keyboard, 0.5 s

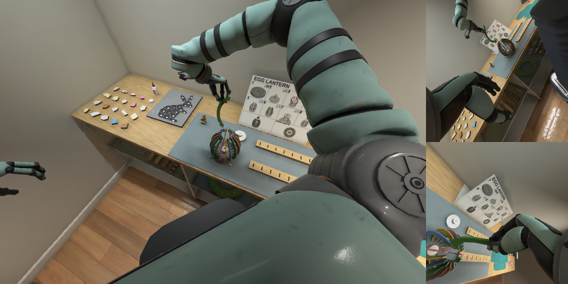R 38 365 455, 29 90 -33, 81 -4 59, 1, tips 12 31 105, 18 43 106, 3 46 105. L -496 375 126, 1 100 1, -71 2 -71, 46, tips 12 -10 104, 18 -69 106, 3 -69 106. Base. Head -25 55. Camera 709, 0 82 57, 100 0 0

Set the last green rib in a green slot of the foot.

R> a26 f101 w13 q6 x1 thumb 1 0 0 middle 0 -1 -1
